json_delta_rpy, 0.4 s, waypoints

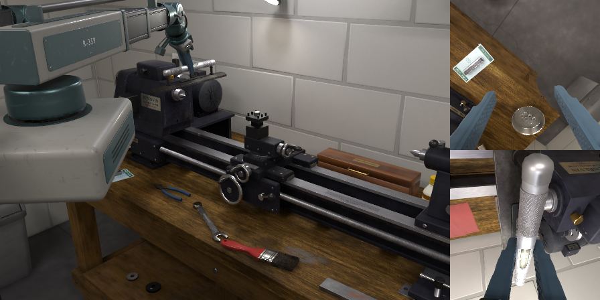R 812 -369 401, 56 -15 -81, 66 67 34, 22. L 795 170 356, 0 0 -100, 0 100 0, 80. Camera -710 -479 715, 93 0 -38, -2 -100 -3

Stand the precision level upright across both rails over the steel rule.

{"right": {"position": {"x": -7.3, "y": -7.0, "z": 1.3}, "rotation": {"roll": -0.2, "pitch": -0.4, "yaw": 0.0}, "grip": 0.00}, "left": {"position": {"x": -1.2, "y": -0.2, "z": -0.4}, "rotation": {"roll": 0.0, "pitch": -0.1, "yaw": 0.0}}}
